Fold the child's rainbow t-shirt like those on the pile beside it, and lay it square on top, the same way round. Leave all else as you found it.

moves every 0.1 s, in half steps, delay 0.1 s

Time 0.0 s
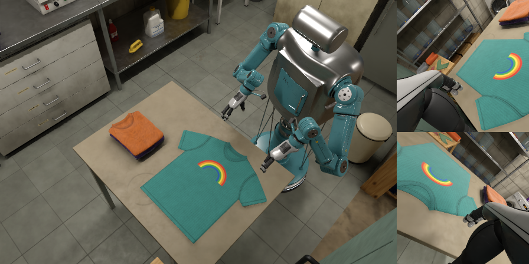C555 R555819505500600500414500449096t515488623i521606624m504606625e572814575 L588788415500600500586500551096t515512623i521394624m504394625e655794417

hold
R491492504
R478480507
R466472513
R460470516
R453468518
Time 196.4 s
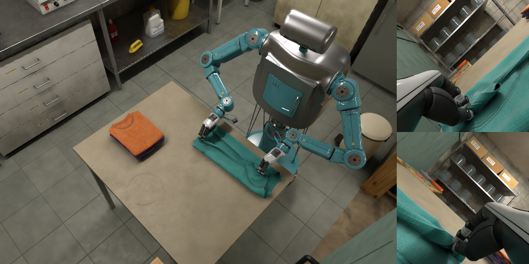C555 R514835477461583461441445441000t514537624i521548624m506550625e524797580 L585835430469590468563544564000t515461625i522447626m504450625e681797427

R504498501520500482500t501487500i500519501m498519501e481478486 L503496503516500485500t500515500i499484500m501482501
R503494503521500480500t502484501i500519500m499515501 L503494503516500483500t500518500i499484499m501482500
R503492505521500480500t500491501i500512500 L503494505516500483500t500511500i500490499m501491500
R500492502521500480500t500497500i500505500 L502492500516500485500t500503500i500497500m500498500
R496490499520500482500 L498490498518500485500
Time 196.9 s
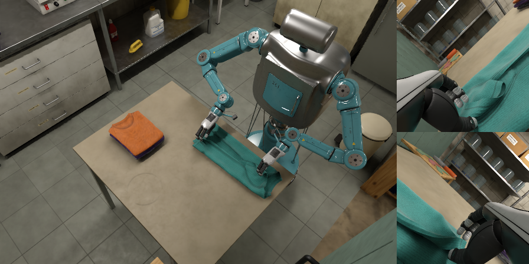C555 R516834478477595477433468433031t515524625i521570625m504569625e520792576 L587834431482597482568525569032t515477624i521429625m505430625e678794424

R495490495521500480500 L497490495518500485500i500501500
R495490495521500480500 L497492495516500483500
R497492495521500480500 L497492495516500483500
R497494495518500481500 L495494495516500485500
R495494495518500481500 L495496497516500485500
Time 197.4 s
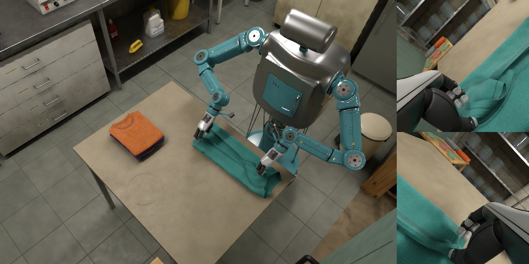C555 R515832477494600495430492429030t515524624i521570625m504569625e516788569 L586832430497600497570505571030t515476625i521431625m504431626e673791421

R495494497518500481500 L495496497516500485500e476486487
R497496497513500488500 L497496497510500490500
R498498498505500495500
hold
hold
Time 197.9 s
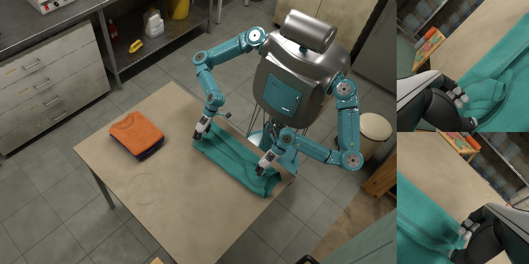C555 R515831477504600504430505429030t515524624i521570625m504569625e515786565 L586831430504600504570495571030t515476625i521431625m504431626e670789420

hold
hold
R502506498505500495500t500497500i500502500m500503500 L495502497505500495500t500502500i500498500m500497500
R503508497510500490500t500492500i500508500m500508500e496492481 L491504496510500490500t500508500i500492500m500492500
R503510497513500488500t500491500i500509500m500509500 L488504491513500486500t500509500i500491500m500490500
R504510499513500488500t500493500 L490506492513500486500i500493500
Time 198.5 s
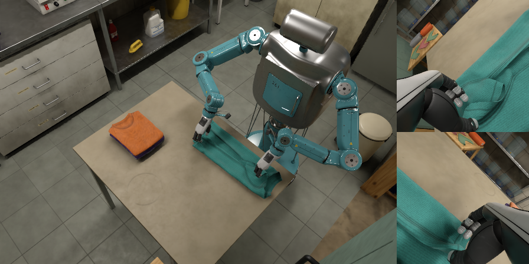C555 R516833477509599510430513430043t515518624i521576625m504576625e514785562 L584832429510599510570486571043t515482625i521424626m504424626e667789419

R505510503511500488500 L495506497510500490500t500504500
R507508506508500492500 L502506500508500493500
R508506508 L507506506505500497500
R510506510 L512504511
R511504515 L517502516
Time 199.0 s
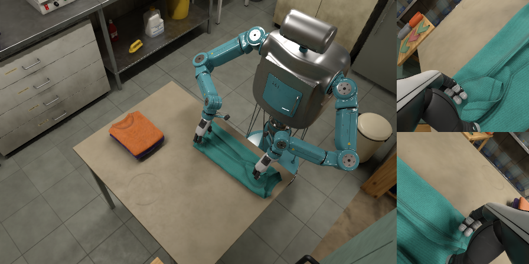C555 R518835479515598516431522431049t515515624i521579625m504579625e515785561 L585833430516597516568478569050t515486625i521421625m504420626e665789419

R513502515 L518500520
R515500516 L520500523
R515500516 L522500523
R515500516 L522502523
R515500514 L522502521
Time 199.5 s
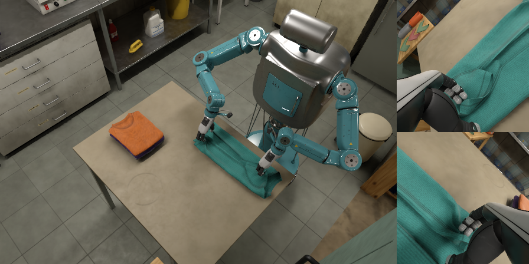C555 R522835483515598515431522431049t515515624i521579625m504579625e515786564 L591833436515598516569478569050t515486625i521421625m504420626e669790420

R514500513 L522502521
R513498515 L522500521
R515500516 L522498521
R517500516 L520496521
R515498516 L519496518
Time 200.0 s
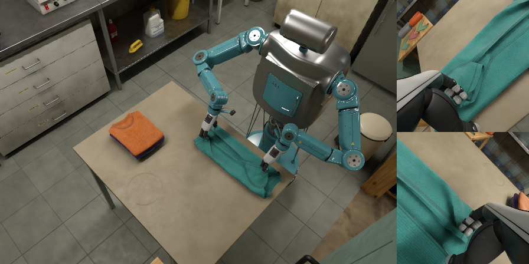C555 R526835487515598515431522430049t515515624i521579625m504579625e515786567 L596833441515598516569478569050t515486625i521421625m504420626e673791421

R514496513 L517494518
R514492513 L515492516e505494497
R512488513 L514490513
R507490508 L508492508
hold
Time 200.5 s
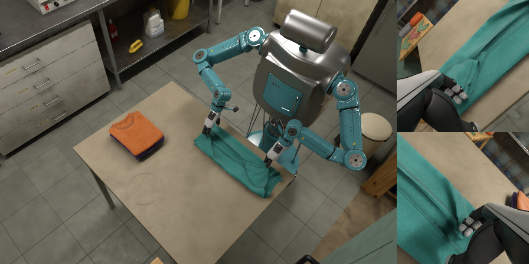C555 R529833490515598515431522431049t515515624i521579625m504579625e515786569 L600831445515598516568478569050t515486625i521421625m504420626e674790420

hold
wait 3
L498500500
hold
hold
L500500502
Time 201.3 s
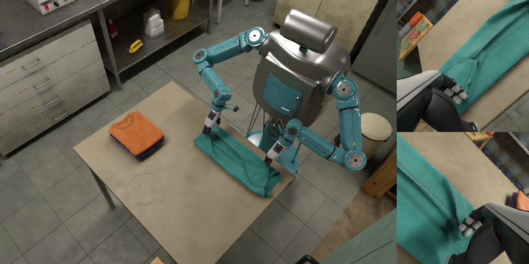C555 R529833490515598516431522431049t515515624i521579625m504579625e515786569 L600831445515597516568478569050t515486625i521421625m504420626e674790420

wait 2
R502488498500494500500t500506500i500495500m500495500 L499492496500506500500t500493500i500505500m500506500
R505476497498488500500 L495482493500512502500
R510466494498484500500i500495500m500495500 L494478490499516504500i500505500m500506500
R514464491498482500500t501500500i501500500m500499500 L492480490499518504500t500497499m500501499
R521462486496478501500t501507499i500495499m500497499 L489478485499520504500t501489498i500507499m500504499
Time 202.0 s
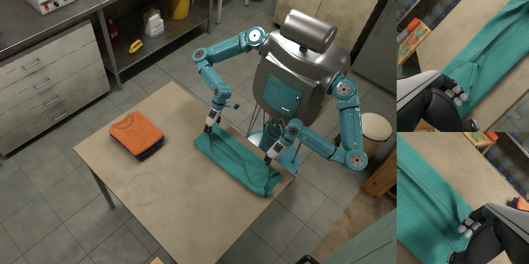C555 R530827489514598516438521424039t515520624i521574625m504574625e514784568 L599828444515598514575479563038t515479625i521426625m504427626e675787419

R529464482496476501500t500501500i500498500m500498500e492484482 L487476485499522504500t500498500i500502500m500501500
R534466477496476499500t500504500i500497500m500498500 L487476485501524504500t500493499i500505499m500504500
R537470473496474499500t500511498i500492499m500495499 L485476482501526504500t499504501i500498501m500500501
R539474472496474499500t500502500i500499500m500499500 L482476478499528504500i500499500
R544478469496472501500t499497500i500502500m500501500 L481478475499528504500m500499500
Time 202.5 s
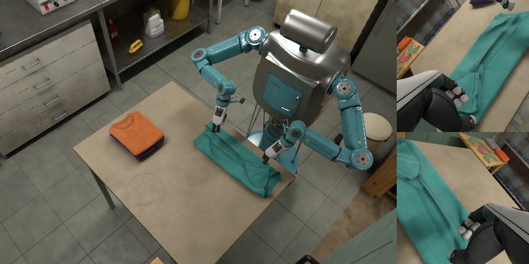C555 R538818483510598515456518412025t516528623i521567625m504569625e513781562 L595822440515598511587482545030t515474624i521430625m504429625e676782416

R548484466496470501500t499493501i500504501 L478480477501528506500i500499500
R551486464494470499500 L475482476501528506500
R553490464494470499500 L473484474499530506500
R553492464494470499500 L471484473499530506500
R553494462494468501500 L471486473499530506500
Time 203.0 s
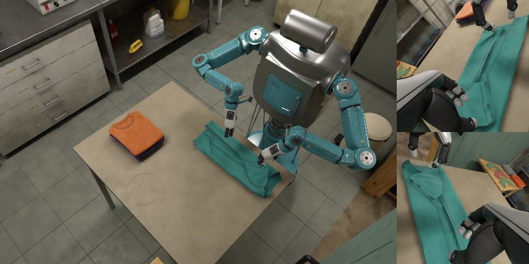C555 R551815474506599512482513403034t515522624i521571625m504572625e515782550 L589817433512599507597487520033t515477625i521429625m504429625e675778414

R554494460494468501500 L471486471499532506500
R554498460494470499500 L471488471501532506500
R552500460494470499500 L471490471501530506500
R552502460494470501500 L471494473499530506500
R553502462494470501500 L469496475499530506500
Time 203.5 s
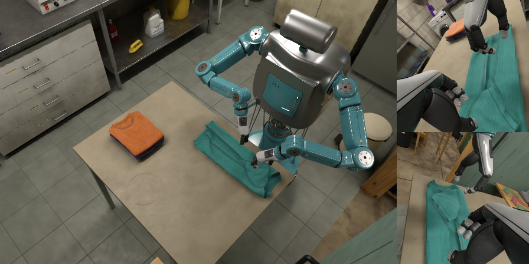C555 R565814463503600509510508401034t515522624i521571625m504572625e520783538 L581814425509600504599492492034t515477625i521429625m504429625e670776413

R551504464496470501500e519496459 L468500477499530506500
R549506464494472499500e519494461 L470502477499528506500
R546508465494472499500e522498464 L472504480499526504500
R544508467494474499500 L471506481499526504500
R542508468496476499500 L473508484499526504500
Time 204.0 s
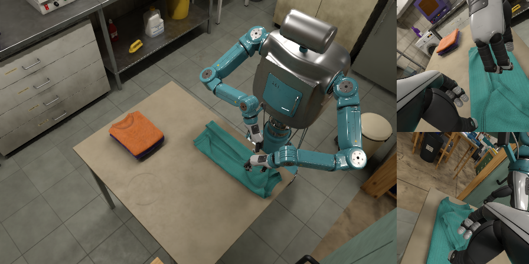C555 R578815453501600505536504407034t515522624i521571625m504572625e525783528 L572814419505600502594496467034t515477625i521429625m504429625e661776413

R537510471496476501500 L474510488499524506500
R535510473496478501500 L475512493499520504500
R530512474496480499500 L478514497499518504500
R527512477496482499500 L483516502499518504500
R523508480496486499500 L489516504500516502500
